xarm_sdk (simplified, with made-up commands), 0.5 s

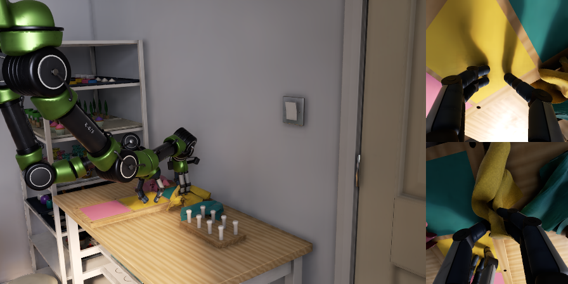R 653 52 838, 7 -1 -100, -14 -99 0, 0, tips 0 -5 144, 12 8 146, -12 6 147. L 544 116 815, 0 0 -100, 70 -72 0, 24, tips 0 21 145, 12 -20 146, -12 -21 146. Base. Camera -204 -1303 1383, 59 78 -21, 80 -60 -3
right.set_servo_cartesian([652.5, 51.8, 837.6, -179.8, -4.3, -8.2])
right.set_gripper_position(0)
right.move_thumb(0.0, -5.3, 144.3)
right.move_index(11.5, 7.6, 146.4)
right.move_middle(-11.5, 5.7, 147.0)
left.set_servo_cartesian([544.3, 116.0, 814.6, 179.9, 0.0, 44.1])
left.set_gripper_position(162)
left.move_thumb(0.0, 20.7, 145.0)
left.move_index(11.5, -20.3, 146.2)
left.move_middle(-11.5, -20.6, 146.3)
base.move(0.0, 0.0, 0.0)

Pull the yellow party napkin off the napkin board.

right.set_servo_cartesian([653.5, 54.0, 850.3, -179.4, -3.9, -8.2])
right.move_thumb(0.0, 25.7, 122.7)
right.move_index(11.5, -19.0, 131.1)
right.move_middle(-11.5, -19.3, 131.5)
left.set_servo_cartesian([543.5, 116.8, 800.0, 180.3, 0.3, 44.1])
left.set_gripper_position(238)
left.move_thumb(0.0, 31.2, 148.0)
left.move_index(11.5, -23.3, 148.2)
left.move_middle(-11.5, -18.3, 147.2)
base.move(0.0, -0.1, 0.0)
